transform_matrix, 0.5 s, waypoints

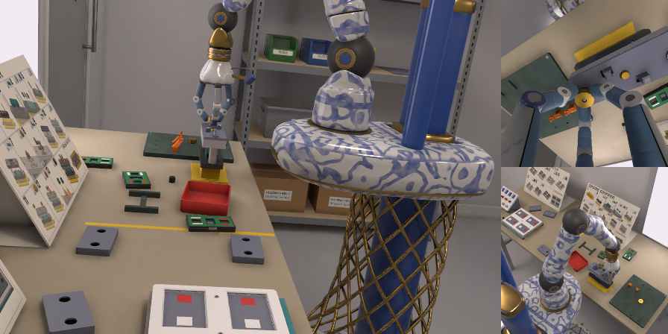R 353 -139 126, 0 -2 -100, 89 46 -1, 20, tips 0 -18 146, 15 7 146, -16 10 146. Base. Camera 570 1261 426, -22 -93 -29, -97 20 12
matrix: -0.465 0.886 -0.004 0.353 0.885 0.464 -0.015 -0.139 -0.011 -0.011 -1.000 0.126; gripper: 0.020; thumb: 0.000 -0.018 0.146; index: 0.015 0.007 0.146; middle: -0.016 0.010 0.146
base: 0.000 0.000 0.000

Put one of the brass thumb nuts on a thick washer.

matrix: 0.586 0.810 -0.016 0.353 0.810 -0.587 -0.001 -0.139 -0.010 -0.012 -1.000 0.126; gripper: 0.006; thumb: 0.001 -0.010 0.142; index: 0.005 0.001 0.141; middle: -0.010 0.005 0.143
